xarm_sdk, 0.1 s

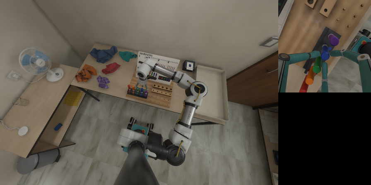R 473 95 166, 0 0 -100, -100 -3 0, 27, tips 0 -19 199, 18 11 199, -17 10 199. Base. Camera 114 13 999, 34 11 -93, 29 -96 0
arm.set_servo_cartesian([472.8, 95.5, 165.7, -180.0, 0.1, -88.0])
arm.set_gripper_position(130)
arm.move_thumb(0.0, -19.4, 199.3)
arm.move_index(17.9, 10.5, 199.5)
arm.move_middle(-16.5, 9.9, 199.5)
base.move(0.0, 0.0, 0.0)

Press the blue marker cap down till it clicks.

arm.set_servo_cartesian([473.5, 95.4, 175.8, -180.1, 0.0, -88.1])
arm.set_gripper_position(138)
arm.move_thumb(0.0, -20.3, 199.4)
arm.move_index(18.6, 10.5, 199.4)
arm.move_middle(-18.0, 10.5, 199.4)
base.move(0.0, 0.1, 0.0)
